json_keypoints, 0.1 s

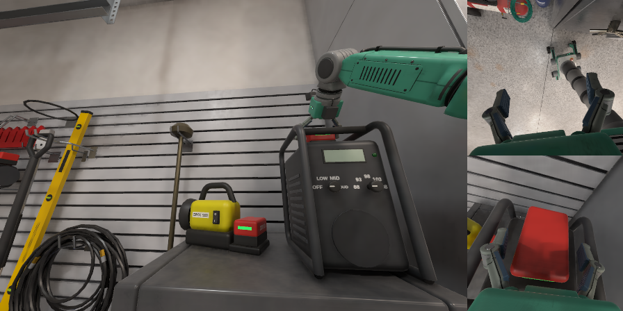R 535 -419 898, 76 -28 -58, -34 -94 0, 108. L 337 227 352, 0 0 -100, 0 -100 0, 116. Base. Head -14 -16. Camera 121 -21 693, 93 -24 27, -25 -97 0
{"right": {"points": [442.9, -385.6, 967.6, 556.6, -359.2, 897.7, 512.7, -479.5, 898.2]}, "left": {"points": [337.2, 226.8, 471.8, 336.9, 158.9, 351.7, 336.9, 294.9, 351.8]}, "base": [0.0, 0.0, 0.000], "head": [-0.251, -0.278]}

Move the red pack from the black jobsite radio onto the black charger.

{"right": {"points": [444.3, -385.8, 962.0, 557.6, -359.1, 891.7, 513.9, -479.4, 892.0]}, "left": {"points": [336.5, 226.7, 472.0, 336.4, 158.8, 351.9, 336.4, 294.8, 352.0]}, "base": [0.1, -0.3, 0.000]}
